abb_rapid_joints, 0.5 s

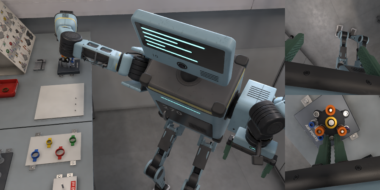R joints 149 65 71 71 82 96 20, -2 -785 85, 20 3 -98, 37 -93 4, 9. L joints 31 128 30 129 -43 85 -133, 319 292 244, 0 0 -100, 0 -100 0, 110. Torso joints 367. Base. Camera 909 260 951, -65 -38 -66, -53 85 3
T_ROB_R: MoveAbsJ [149.4,65.2,71.0,71.4,82.3,96.2,19.8], vmax, fine, tool0;
T_ROB_R: g_MoveTo 8.9;
T_ROB_L: MoveAbsJ [30.6,128.2,29.6,129.1,-42.8,85.3,-132.7], vmax, fine, tool0;
T_ROB_L: g_MoveTo 110.0;
Set_torso [366.7];
Set_base [0.0,0.0,0.0];

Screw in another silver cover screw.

T_ROB_R: MoveAbsJ [148.1,65.1,71.4,72.3,83.1,96.8,50.4], vmax, fine, tool0;
T_ROB_R: g_MoveTo 24.0;
Set_base [0.0,0.1,0.0];
